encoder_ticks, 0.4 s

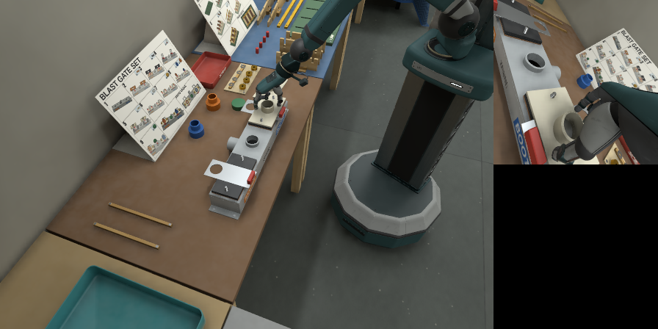R joints 37 45 100 -1 -4, 560 -360 928, -2 -3 -100, 83 -56 0, 47, tips 16 4 125, 15 89 126, 7 44 73. Torso joints 705. Base. Camera 1263 335 1801, -41 -48 -78, -73 68 -4
2469,2558,3181,2031,2005,47,16,4,125,15,89,126,7,44,73,705,0,0,2048

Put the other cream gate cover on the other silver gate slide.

2501,2540,3199,2026,1974,47,15,5,125,16,89,126,7,44,74,705,0,0,2048
